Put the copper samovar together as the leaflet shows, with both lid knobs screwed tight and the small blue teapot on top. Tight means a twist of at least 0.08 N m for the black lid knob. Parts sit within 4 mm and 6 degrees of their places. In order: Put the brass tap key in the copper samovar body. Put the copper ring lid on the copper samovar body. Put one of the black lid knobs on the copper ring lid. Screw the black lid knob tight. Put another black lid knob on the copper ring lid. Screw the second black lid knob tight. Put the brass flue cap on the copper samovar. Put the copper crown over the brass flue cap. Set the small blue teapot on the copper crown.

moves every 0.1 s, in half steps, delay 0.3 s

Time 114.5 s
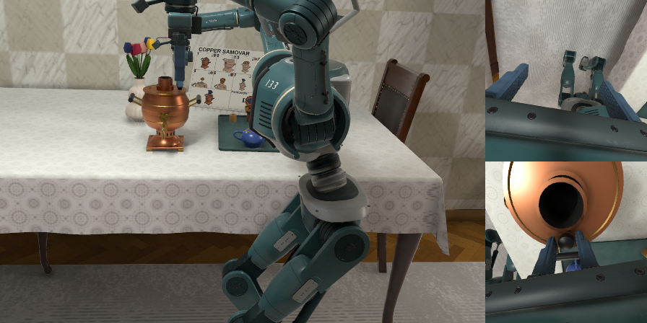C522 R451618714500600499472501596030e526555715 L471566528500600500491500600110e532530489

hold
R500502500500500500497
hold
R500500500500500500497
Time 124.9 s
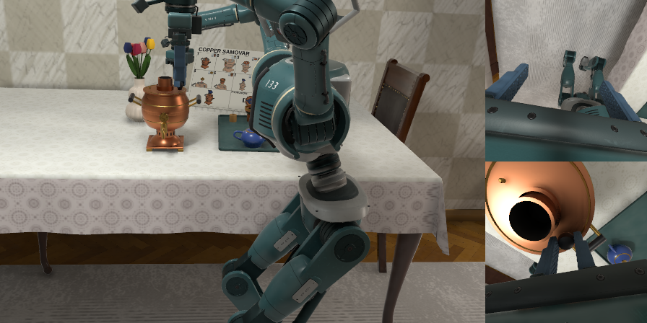C522 R451618714500600499550501586025e525549711 L471566528500600500491500600110e532530489

R500500500500492500500
R498500501500454500500
R498500501500414500500
R500500500500390500500
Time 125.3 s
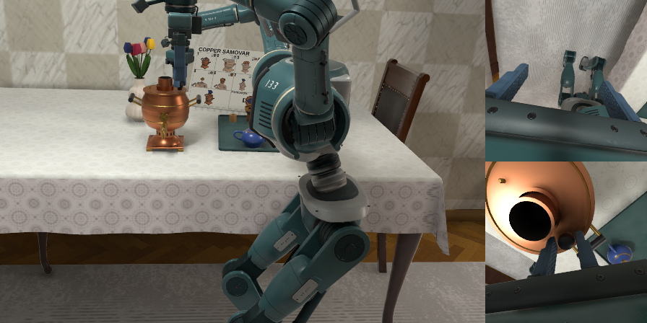C522 R451618714500600499550501587030e525549711 L471566528500600500491500600110e532530489

R502500499500386500500
R502500499500386500500
R500500500500394500500
R500502500500432500500
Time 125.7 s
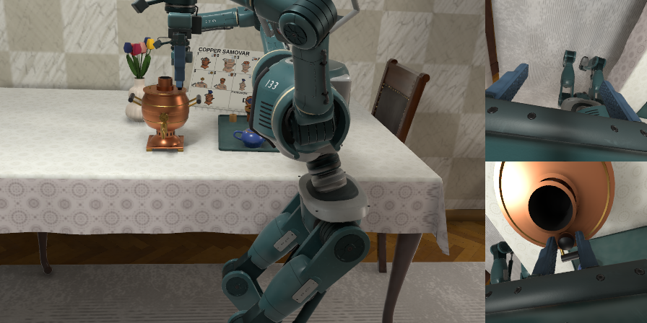C522 R451618714500600499492501600030e526553714 L471566528500600500491500600110e532530489

R500500500500474500500
hold
R500500500500500500497
hold
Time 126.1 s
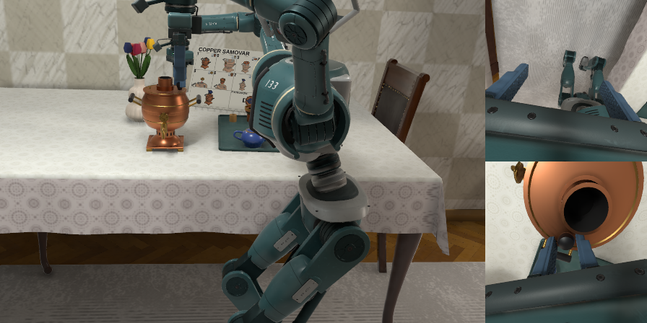C522 R451618714500600499436501577030e526560718 L471566528500600500491500600110e532530489

R500502500500500500497
R500500500
R500500500500500500497
hold
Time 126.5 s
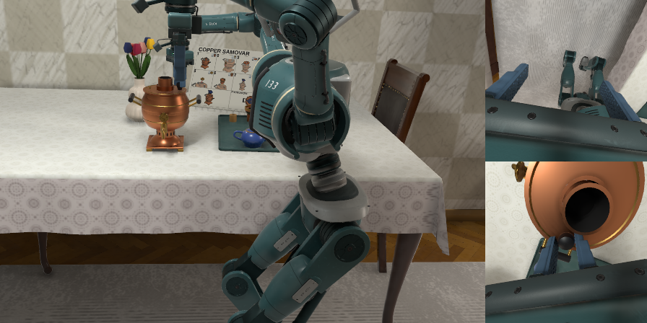C522 R451618714500600499436501577025e526560718 L471566528500600500491500600110e532530489

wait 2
R500500500500522500500
R502500499500546500500e501480491
R502500499500556500500
R502500499500558500500
R500500500500558500500
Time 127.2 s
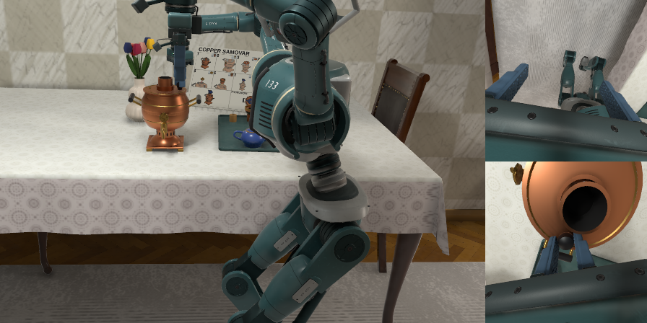C522 R451618714500600499444501583024e526559717 L471566528500600500491500600110e532530489

R500500500500556500500
R500500500500556500500
R498500501500556500500
R498500501500556500500
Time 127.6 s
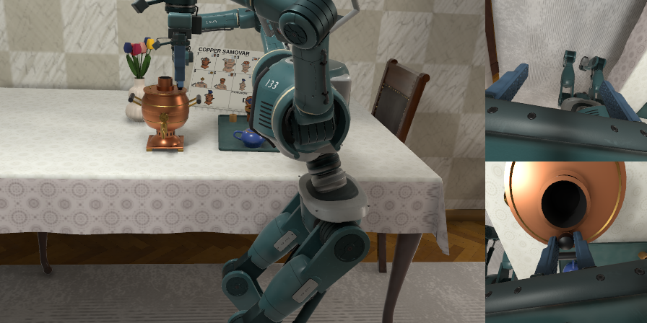C522 R452618714500600499482501598024e526555715 L471566528500600500491500600110e532530489

R498500501500556500500
R500498500500556500500
R500498500500554500500
R500498500500534500500
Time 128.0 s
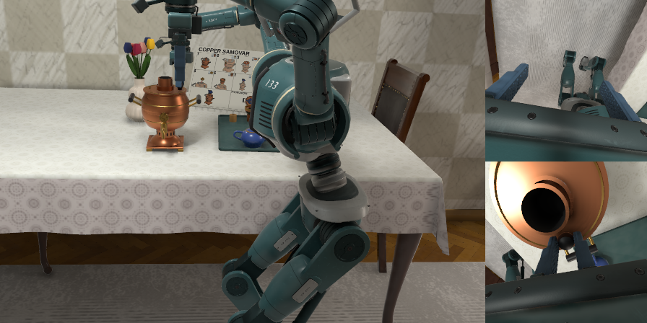C522 R451618714500600499522501598024e526552713 L471566528500600500491500600110e532530489

hold
hold
R500498500500500500505
hold
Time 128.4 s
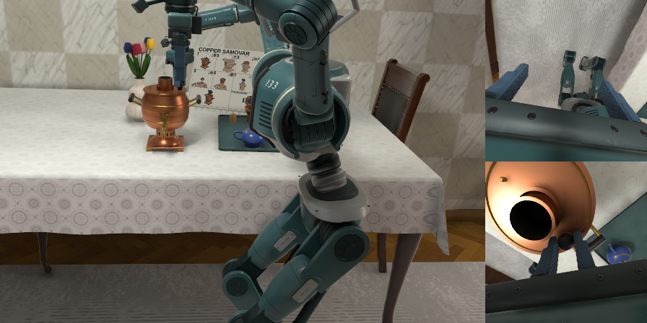C522 R451618714499600499550501586024e525548711 L471566528500600500491500600110e532530489

hold
hold
R500502500500492500500
R500502500500454500500
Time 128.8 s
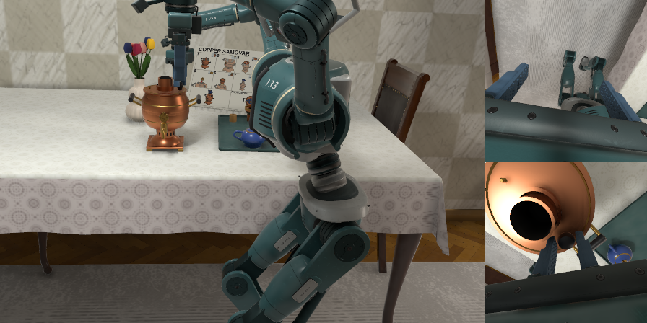C522 R451618714499600500550501586029e525548711 L471566528500600500491500600110e532530489

R499500498500414500500
R500500500500392500500
R500500500500388500500
R500500500500386500500
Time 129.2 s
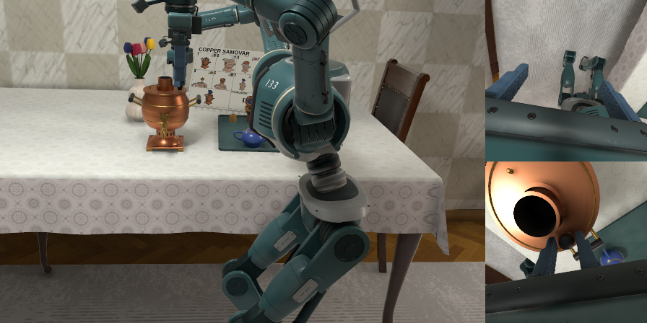C522 R451618714500600499531501595029e526550712 L471566528500600500491500600110e532530489

R500500500500394500500
R501500502500430500500
hold
R500500500
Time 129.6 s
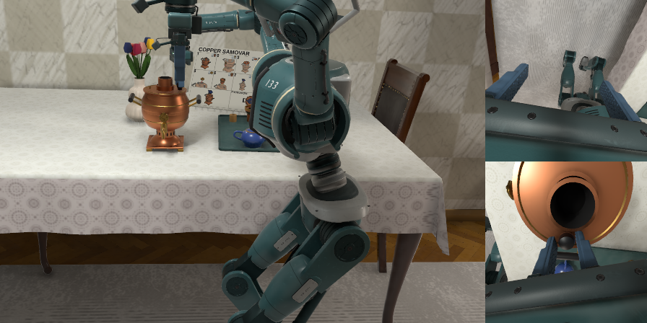C522 R451618714500600499453501588029e526557716 L471566528500600500491500600110e532530489

R499500498500500500497
hold
R500500500500500500497
hold
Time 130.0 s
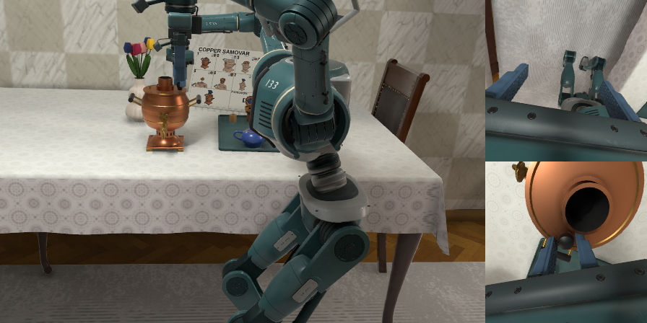C522 R451618714500600499436501577028e526560718 L471566528500600500491500600110e532530489

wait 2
R500500500500524500500
R500500500500546500500
R502502499502556499500
R502502499502556499500
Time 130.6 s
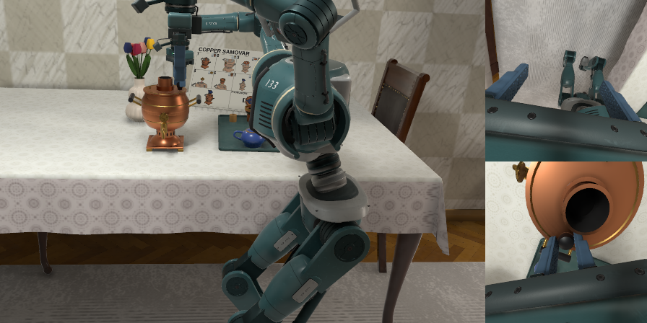C522 R451618714500600499437501577025e526560718 L471566528500600500491500600110e532530489

R502502499500556500500
R500502500500558500500
R500502500500556500500
R498500501500556500500
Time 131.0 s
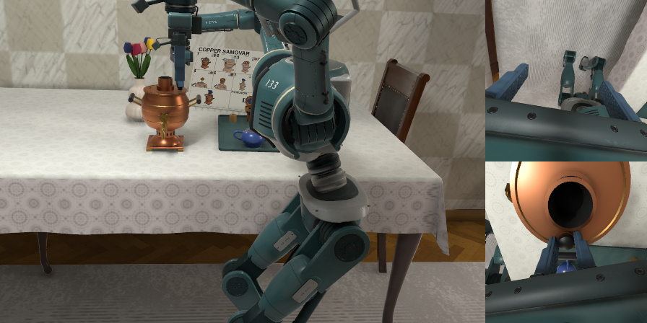C522 R451618714500600500472500596025e526557716 L471566528500600500491500600110e532530489

R498502501500556500500e494476485
R497502499500556500500
R499502498500556500500
R500502500500552500500
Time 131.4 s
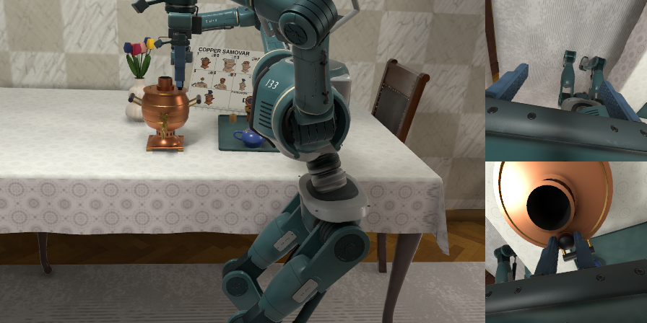C522 R451618714500600500512500599025e526553714 L471566528500600500491500600110e532530489

R500502500500534500500
hold
hold
hold
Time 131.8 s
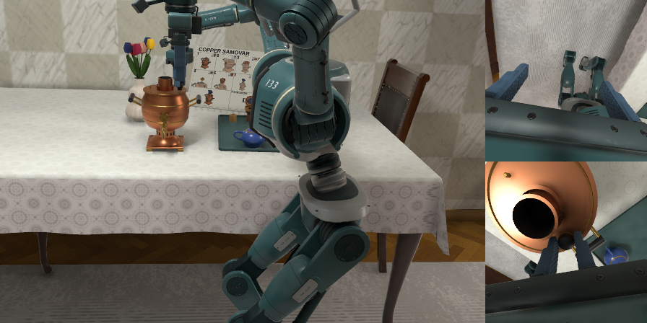C522 R451618714500600500548500588025e525549711 L471566528500600500491500600110e532530489

R500504500500500500505
R500504500500492500500
R500502500500454500500
R500498500500412500500
R500498500500390500500
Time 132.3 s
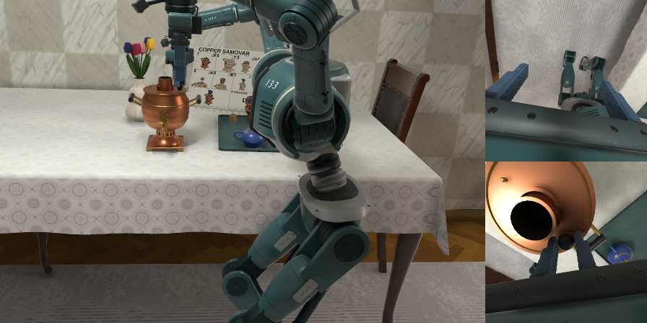C522 R451618714500600500551500586030e525548711 L471566528500600500491500600110e532530489

R501500502500386500500
R501500502500386500500
R501500502500394500500
R500500500500430500500
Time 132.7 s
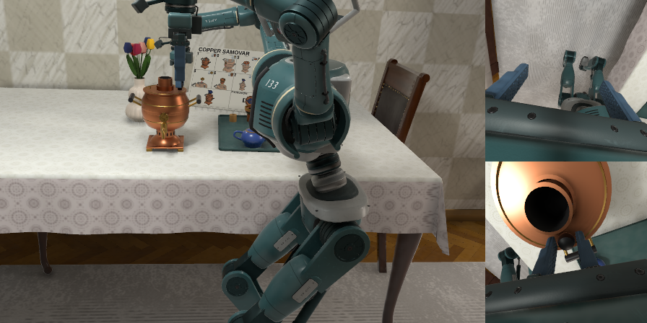C522 R451618714500600500502500600030e526553714 L471566528500600500491500600110e532530489

hold
hold
R500500500499500498497
hold
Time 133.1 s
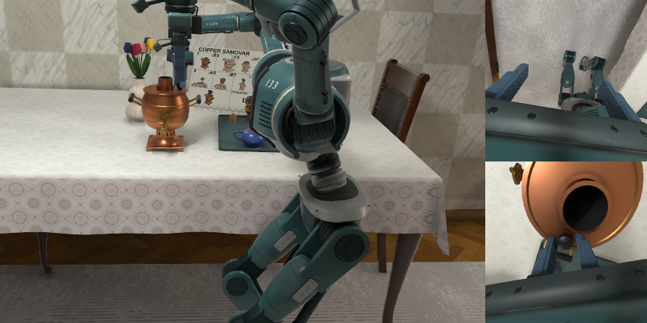C522 R451618714500600500437500578030e526559718 L471566528500600500491500600110e532530489

R500500500500500500497
hold
R500500500500500500497
hold
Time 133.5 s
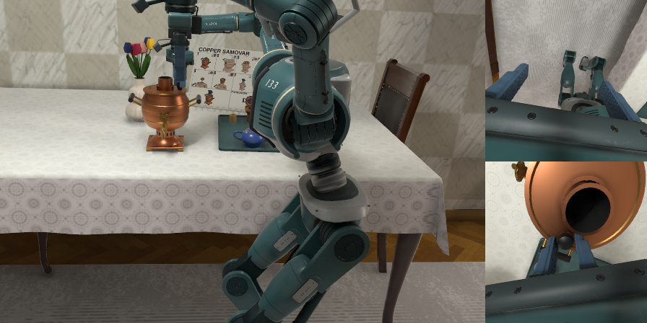C522 R451618714501600499436501577027e526559718 L471566528500600500491500600110e532530489

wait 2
R500500500500520500500
R500500500500540500500
R500500500500548500500
R500500500500548500500
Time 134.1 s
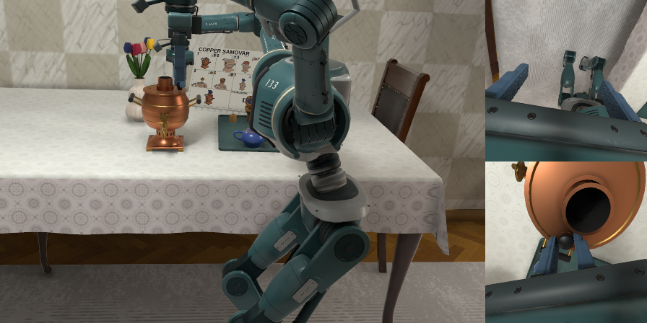C522 R451618714500600500436501577024e526559718 L471566528500600500491500600110e532530489

R498500501500550500500
R499500503500550500500
R499500503500548500500
R498502501500548500500
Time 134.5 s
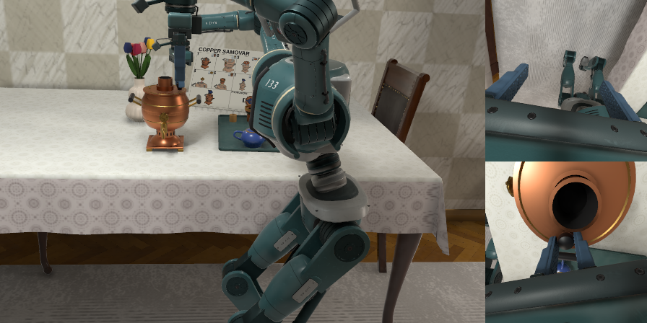C522 R451618714500600499462501592024e526557716 L471566528500600500491500600110e532530489

R498500501500548500500
R498500501500548500500
R498500501500548500500
R498500501501548502500
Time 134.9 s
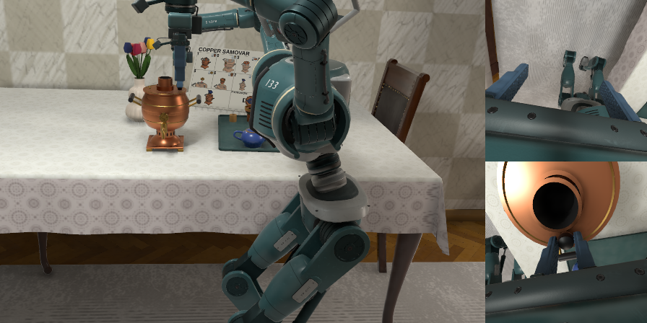C522 R452618714500600499496501600024e526554715 L471566528500600500491500600110e532530489

R498500501501548502500
R498500501500546500500
R500500500500528500500
hold
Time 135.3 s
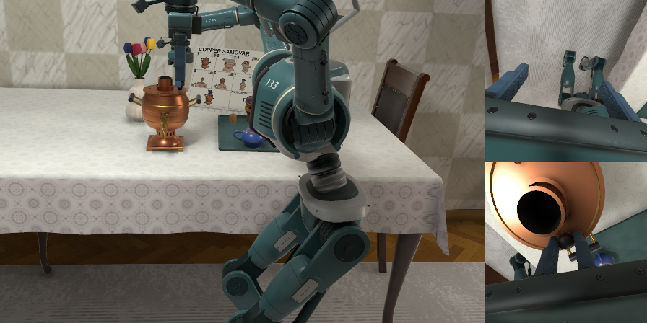C522 R452618714500600499531501595024e526551713 L471566528500600500491500600110e532530489

hold
R498500501500500500500
hold
hold
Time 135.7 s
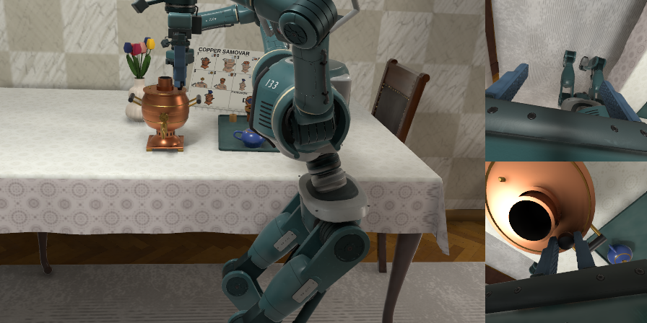C522 R452618714500600499550501587024e526549712 L471566528500600500491500600110e532530489

R500500500500500500505
hold
R500500500500492500500
R500500500500454500500
R500500500500414500500
R500500500500392500500
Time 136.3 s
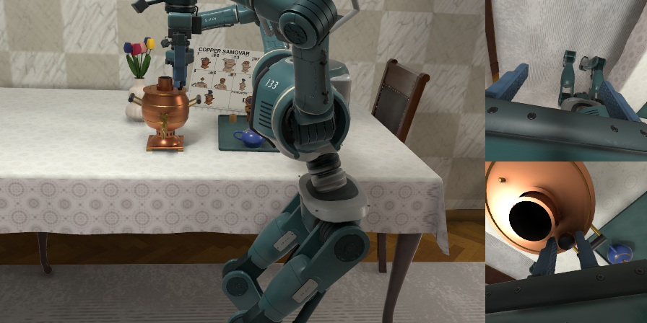C522 R451618714500600499550501586029e525549712 L471566528500600500491500600110e532530489

R500500500500386500500
R500500500500386500500
R500500500500394500500
R500500500500432500500
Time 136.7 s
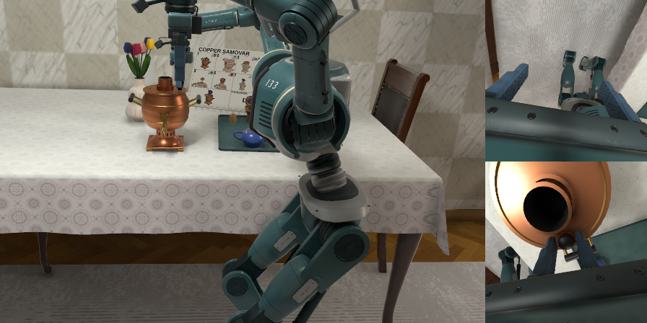C522 R451618714500600499502501600029e526554715 L471566528500600500491500600110e532530489

hold
R500500500500496500500
R500500500500500500497
hold
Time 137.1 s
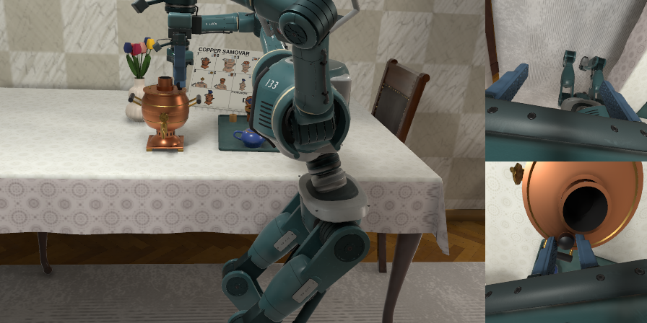C522 R451618714500600500437501578029e526560718 L471566528500600500491500600110e532530489

R500500500500500500497
hold
R500500500500500500497
hold
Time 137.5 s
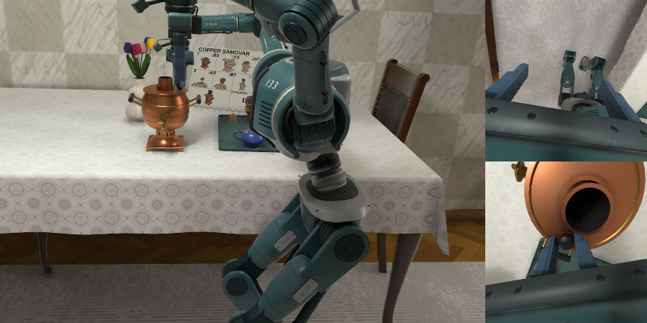C522 R451618714500600500436501577026e526560718 L471566528500600500491500600110e532530489

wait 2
R500500500500520500500e502488495
R500500500500538500500
R500500500500548500500
R500500500500550500500
R500500500500550500500
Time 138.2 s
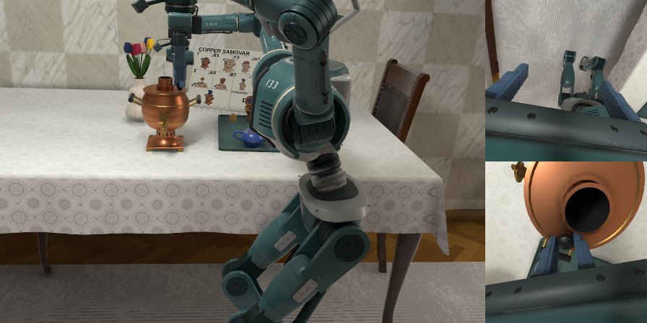C522 R451618714500600500440501580024e526559718 L471566528500600500491500600110e532530489

R500500500500548500500
R500500500500548500500
R500500500500548500500
R500500500500548500500
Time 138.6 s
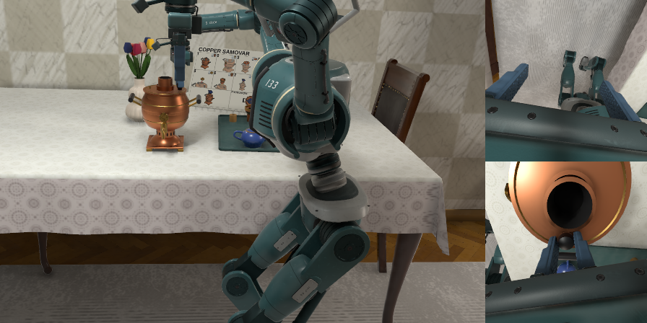C522 R451618714500600499471501596024e526556716 L471566528500600500491500600110e532530489

R500500500500548500500
R500500500500548500500
R500500500500548500500
R500500500500548500500
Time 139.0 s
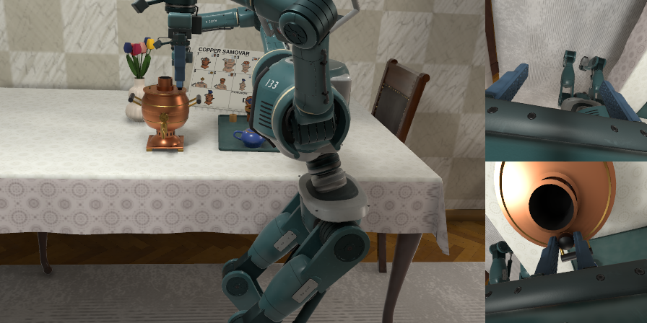C522 R451618714500600499505501600024e526553714 L471566528500600500491500600110e532530489

R500500500500546500500
R500500500500528500500
hold
R500500500500502500500
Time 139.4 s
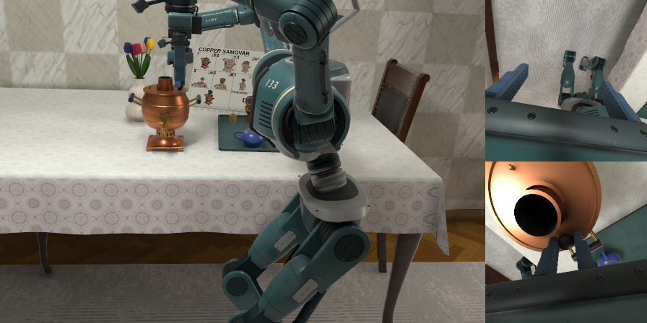C522 R451618714500600499539501592024e526550713 L471566528500600500491500600110e532530489

hold
hold
R500500500500500500505
hold
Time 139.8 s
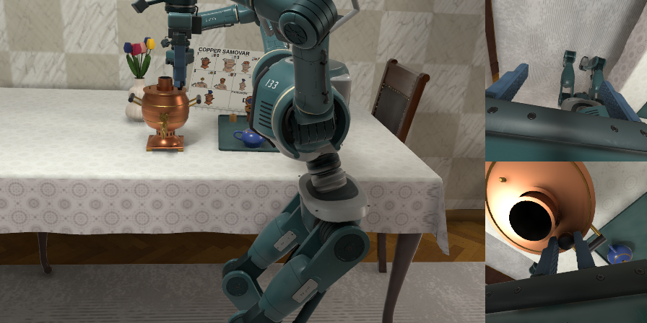C522 R451618714499600500550501586024e525549712 L471566528500600500491500600110e532530489

hold
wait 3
R500500500500492500500
R500500500500454500500
R500500500500412500500
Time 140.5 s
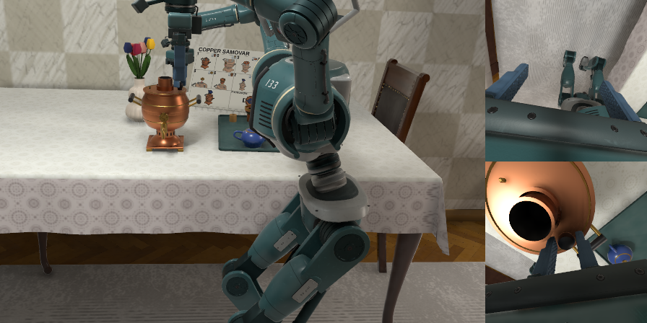C522 R451618714499600500551501586029e525549712 L471566528500600500491500600110e532530489

R500500500500390500500
R500500500500388500500
R500500500500386500500
R501500502500394500500
